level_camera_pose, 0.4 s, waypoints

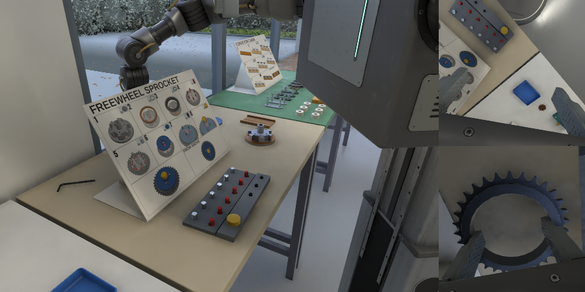R -267 434 924, 0 100 0, -86 0 52, 73. L 10 14 482, 0 100 0, 8 0 -100, 110. Base. Camera 1358, 0 45 89, 100 0 0
R433608481500600500414500552073 L502503370500600500508500400110 B500500500

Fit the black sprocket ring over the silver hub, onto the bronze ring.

R441597508499600500415500552081 L503503370500600500508500400110 B500500499
